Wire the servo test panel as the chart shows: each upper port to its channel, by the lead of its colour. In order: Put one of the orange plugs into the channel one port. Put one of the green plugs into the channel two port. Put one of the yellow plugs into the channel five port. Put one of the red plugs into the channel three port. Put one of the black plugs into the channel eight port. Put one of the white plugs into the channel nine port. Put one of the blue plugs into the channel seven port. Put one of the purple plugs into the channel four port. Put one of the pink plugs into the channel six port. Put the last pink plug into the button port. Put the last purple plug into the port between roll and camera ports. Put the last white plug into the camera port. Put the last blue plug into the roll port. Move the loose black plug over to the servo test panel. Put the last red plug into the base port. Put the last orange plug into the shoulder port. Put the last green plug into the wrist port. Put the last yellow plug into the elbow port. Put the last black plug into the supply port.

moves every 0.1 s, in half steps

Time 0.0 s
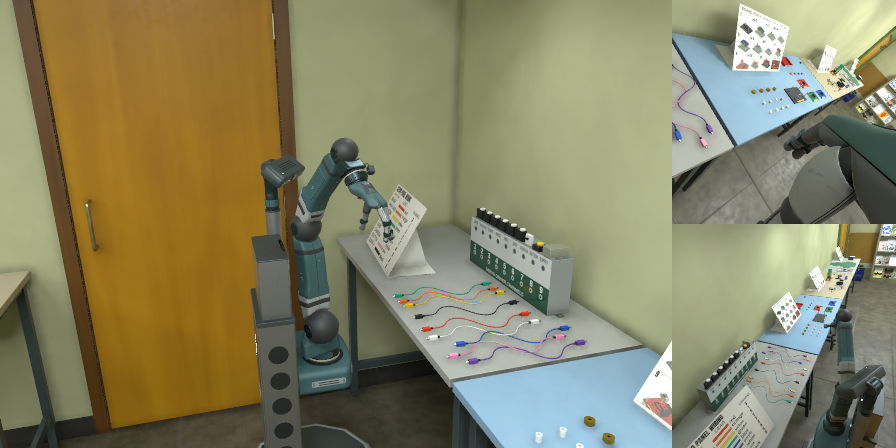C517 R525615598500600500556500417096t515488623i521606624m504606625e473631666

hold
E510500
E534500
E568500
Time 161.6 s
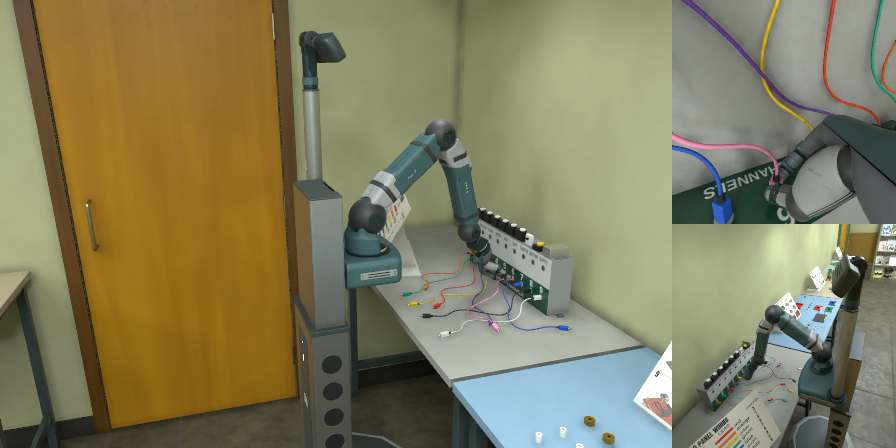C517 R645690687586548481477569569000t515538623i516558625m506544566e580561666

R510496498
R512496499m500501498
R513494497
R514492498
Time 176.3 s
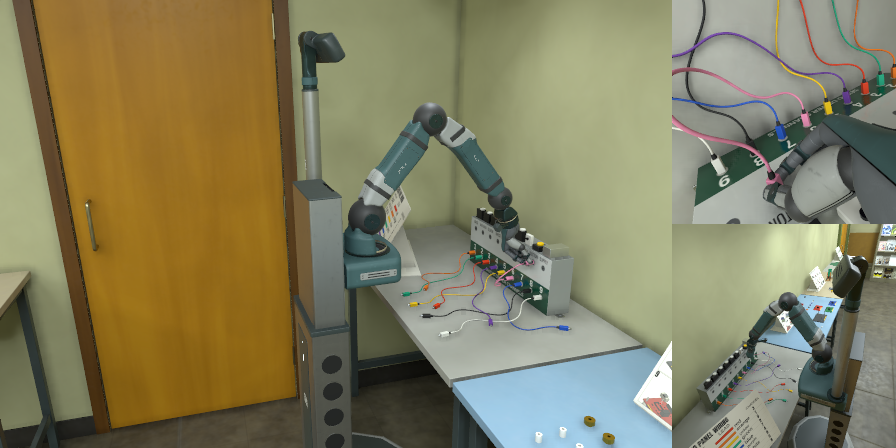C517 R653665661565564458479567571000t517537623i516557624m507545562e569547650

hold
R506500501t502525489i505475488
Rt500507498i501492498
R506500501t500499500i500501500
Rt500497500i500503500
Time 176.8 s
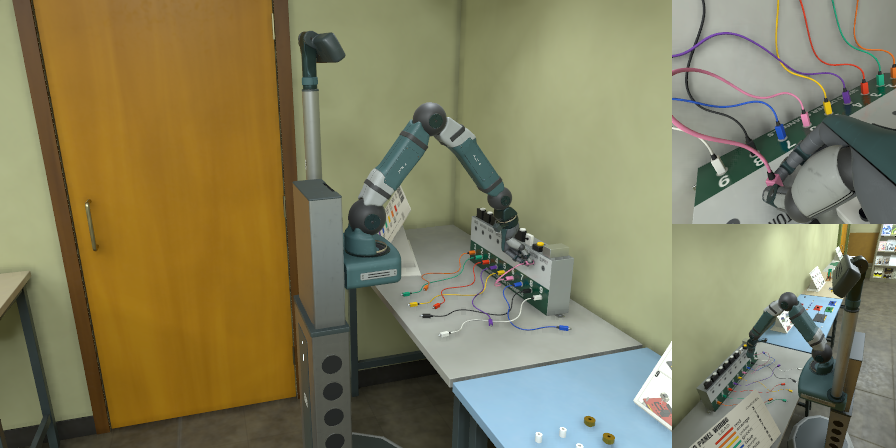C517 R653665661565564458480567571002t517535624i516559625m507545562e569547650

Rt500494500i500505500m500500501
Rt499491500i500509500m500500502
Rt498492501i499509501m500499507
Rt499495501i499505501
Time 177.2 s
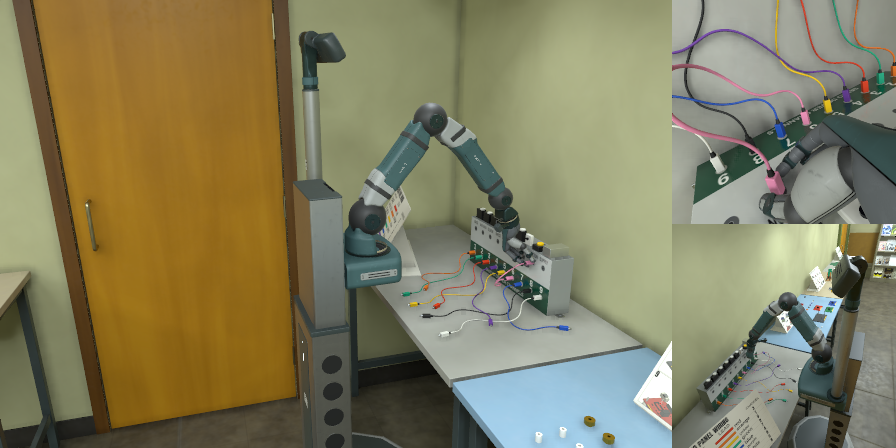C517 R654665661565563458480567571014t516527624i516568625m507544566e570547650

R493496501t499493501i499506501m500500506
R479488503500498500500m500500502
R465476503498496504500m500500502
R457468496496494513500m499500502
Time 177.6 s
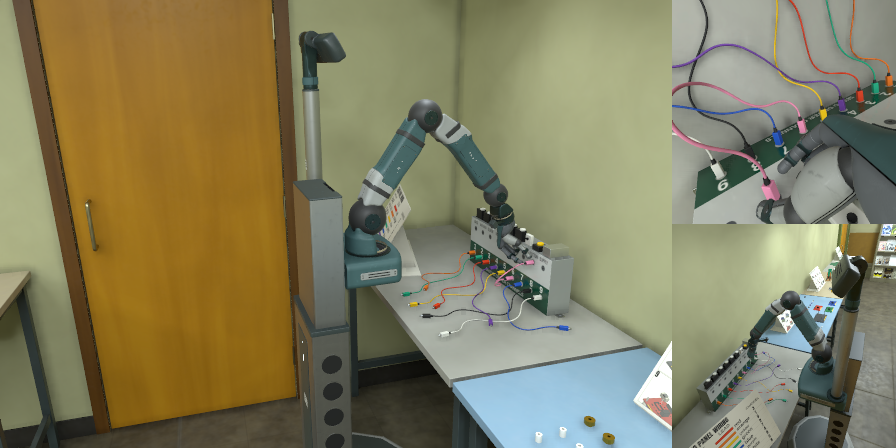C517 R648661662565565459477567570022t515521625i515572626m507544570e566544650

R457466488492494525500
R458466472487492540500m500500502
R462470459484490550500m500500502
R469484451486490555500
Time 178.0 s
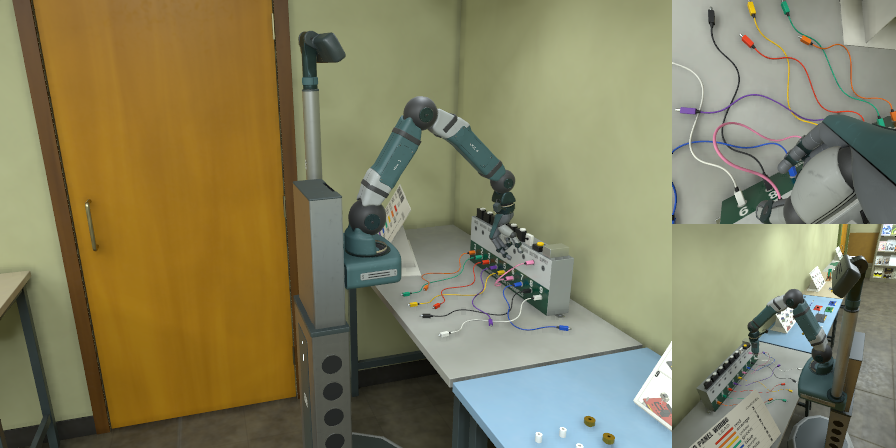C517 R639655655546577456452563561023t515521625i515573626m506544573e562542648

R472500448487490558500m500500502
R474514449491488558500
R473526451496488558500
R471540450501486556500
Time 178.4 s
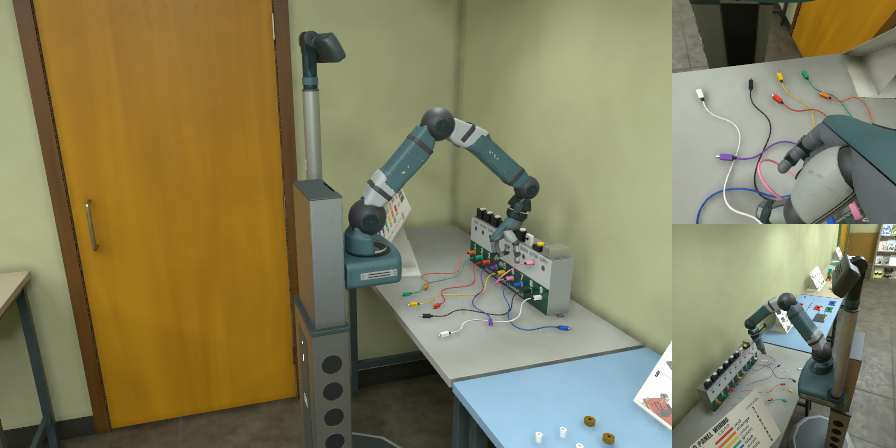C517 R631659644515588455424539552023t515521625i515573626m506544574e574550646

R471554450506484555500
R470568452512484544500
R471578454516484530500
R471582459518484518500
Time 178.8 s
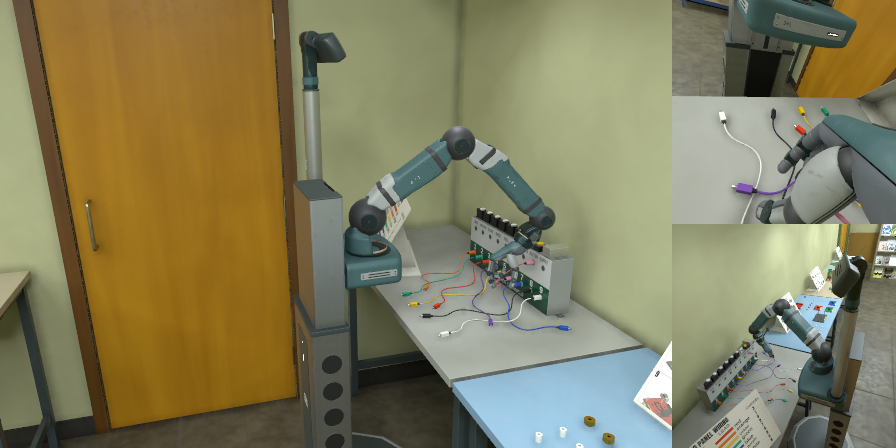C517 R624675633493593465411510544023t515521625i515573626m506544574e588563641

R476582468516488508500
R480576477512490504500
R487564485509494500500
R495546493
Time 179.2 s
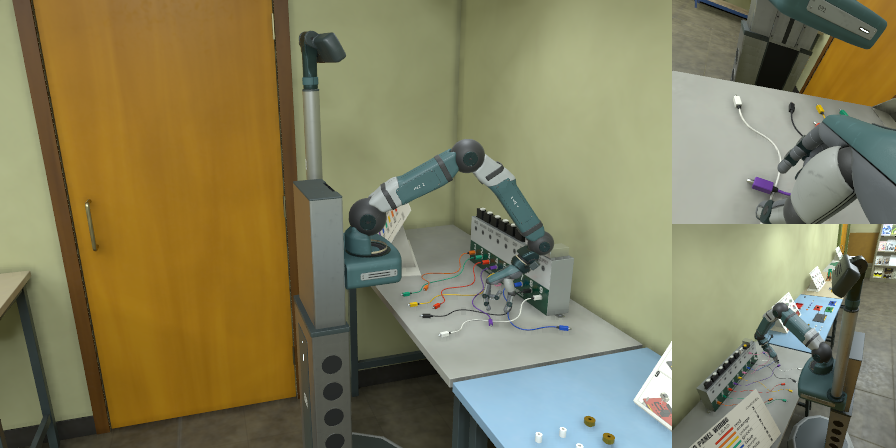C517 R621691628492596473408504539023t515521625i515573626m506544574e594572636

R497530496
R498514499
hold
hold
hold
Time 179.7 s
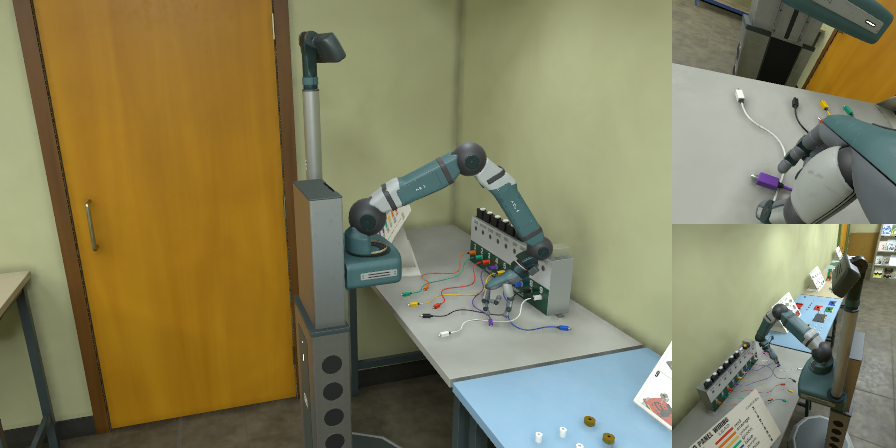C517 R620693628493596473408504539023t515521625i515573626m506544574e596574636

R490508502t500503500i500496500
R481518502t500506500i500493500
R481524502
R487524503t500505500i500493500
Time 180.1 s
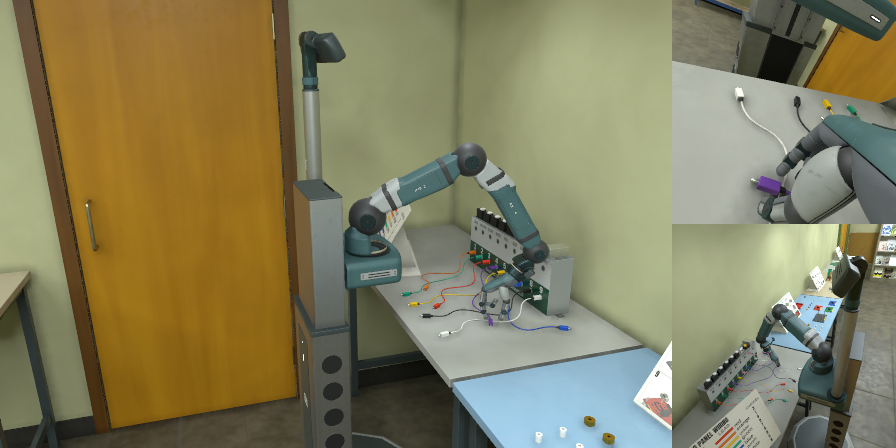C517 R618697629493596473408504539015t515525625i515567626m506544574e596575636

R493520501t500505500
R497516501t500504499i500495499
Rt501515496i502485495m500500498
R501502498500500500500t500502500i500500499m500499500
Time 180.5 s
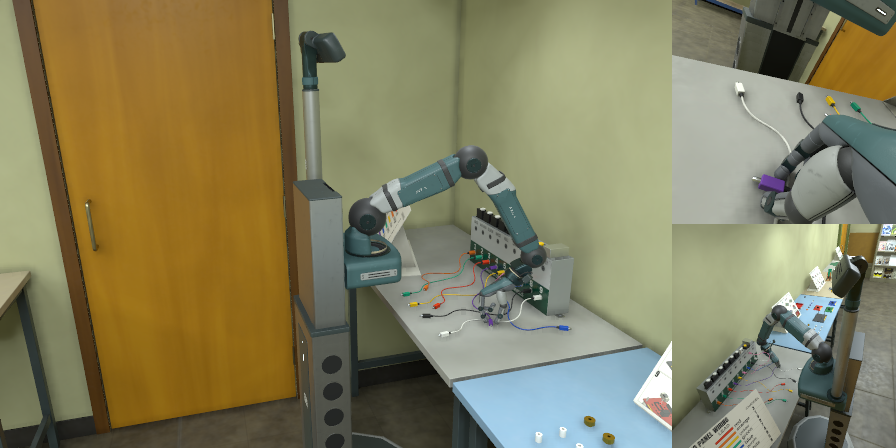C517 R617700629493596473408504539005t516532624i516560625m506544574e597577636

R501502498i499503501
R500500500t500501500i500499500m500500501
Rt501518493i503482493m500500498
Rt504533485i507468484m500500497
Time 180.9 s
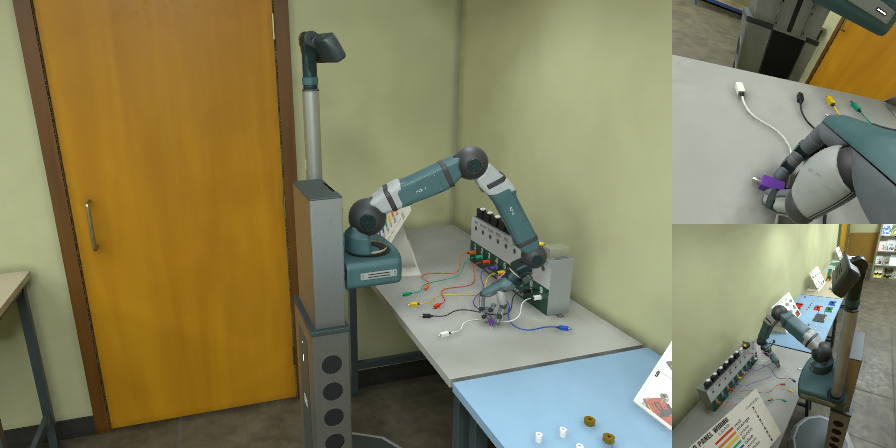C517 R617700629493596473408504539001t516534623i516557624m506543574e597577636

Rt503528488i505474487m500500497
Rt503524490i505476489m500500497
Rt503525489m500500497
Rt503526488i505476488m500500497
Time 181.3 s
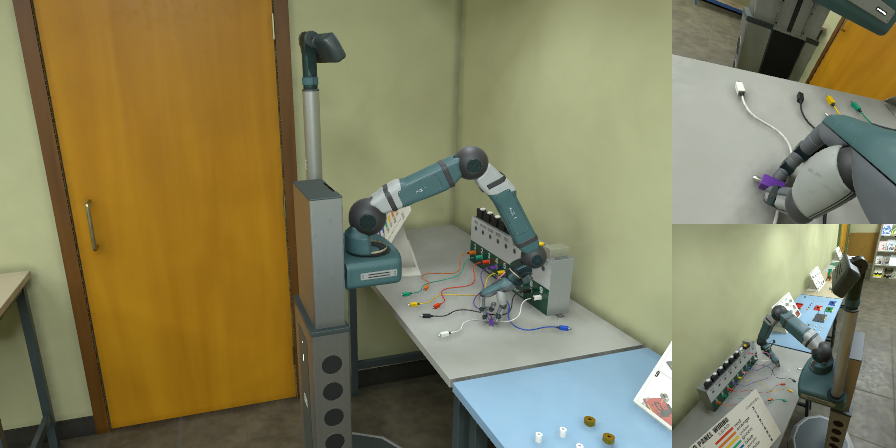C517 R617700629492596473408504539000t516535623i516556624m506544570e597577636

Rt503527488i505475487m500500497
Ri505474486m500500497
R500498500t503528487i505473485m500500497
R500490500t504529486i506472485m500500497
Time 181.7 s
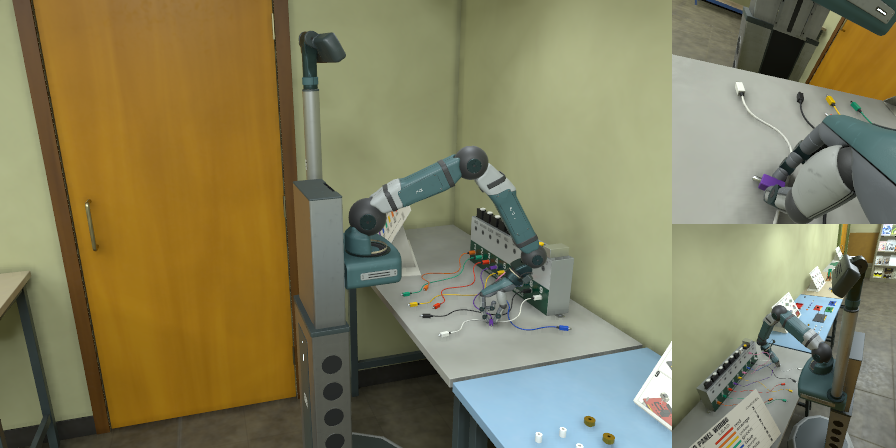C517 R617700629493596473408504539000t516536623i517556624m507544566e597577636

R499482502i505472484m500500497
R496468504500498500500t504530485i505471484
R491454509i506471483m500501498
R483438521498496499500t504531484i506470483
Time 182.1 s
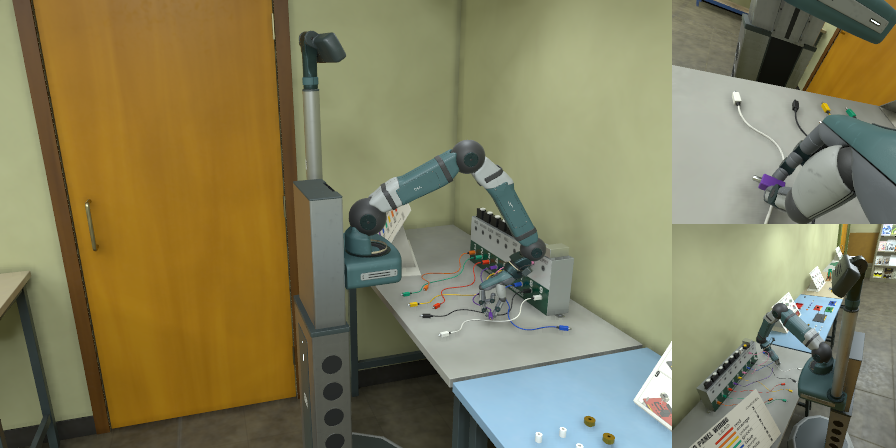C517 R616693630493596473408504538000t516536623i517556624m507544564e594571637

R477428533494496499500t504532484i506469482
R477434538482512496500t505533482i507468480
R482450536470530489500
R488464532462542486500
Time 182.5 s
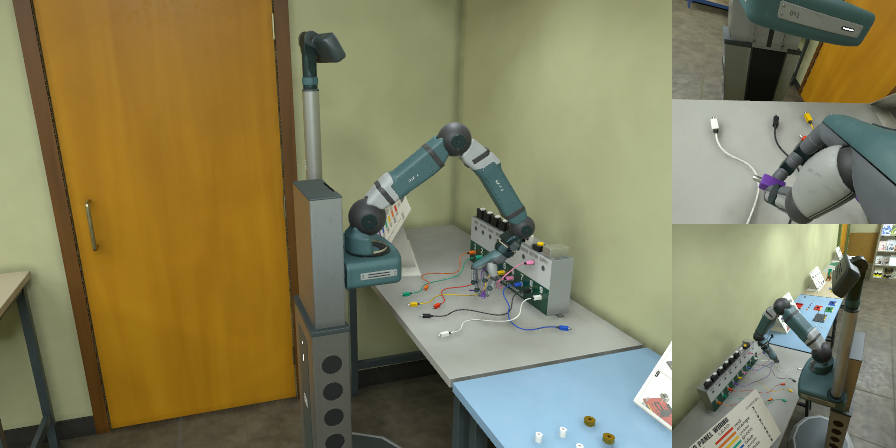C517 R611679637495592460412514545000t516536623i516556624m507545563e585560643

R489470530463546484500
R492474530466548483500
R495476529469550482500
R498478526470550483500
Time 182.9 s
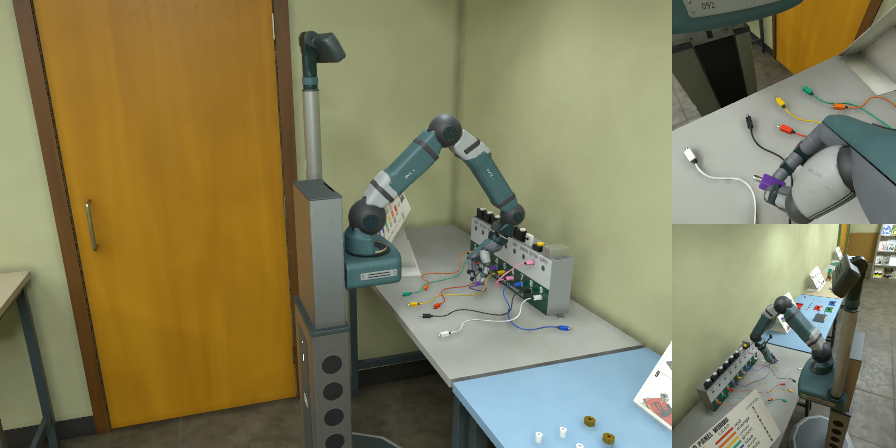C517 R609673644488579440436540566000t516536623i516556624m507545563e579554648

R501480525472552484500
R502484523473552482500
R504486524476554481500
R506486523478556482500
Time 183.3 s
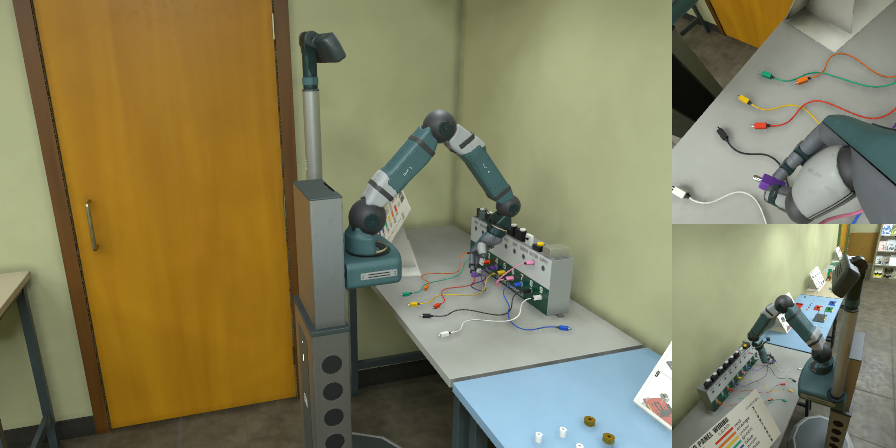C517 R609669650472569433471561574000t516536623i516556624m507545563e576552650

R507486521479556483500
R508488520482556482500
R510490521482556482500
R510490521484556483500
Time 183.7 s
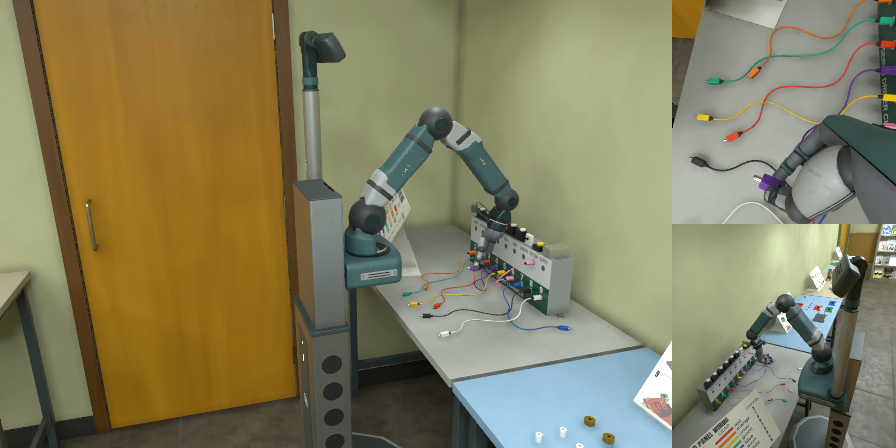C517 R610666655453564439511573568000t516536623i516556624m507545563e573550651

R513490520486558484500
R513492518487558485500
R513492518487558485500
R514494516489560486500
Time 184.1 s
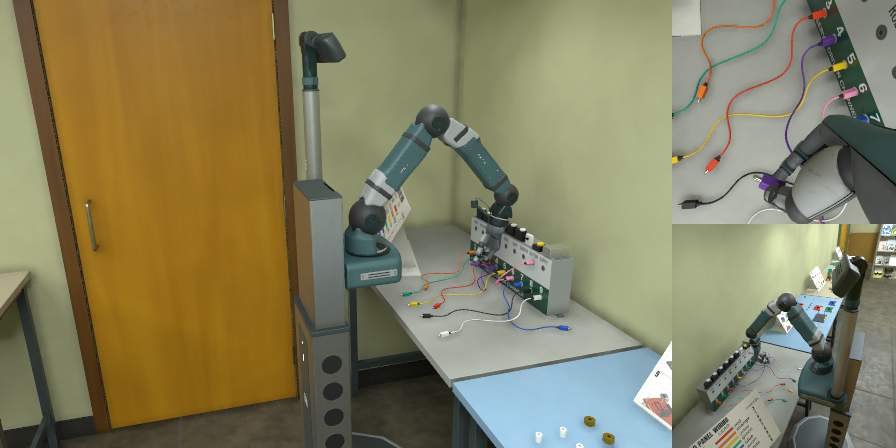C517 R612664661437565458546575547000t516536623i516556624m507545563e571548651

R514494516491560487500
R514496516491558487500
R514496516494560486500
R515496514494560486500
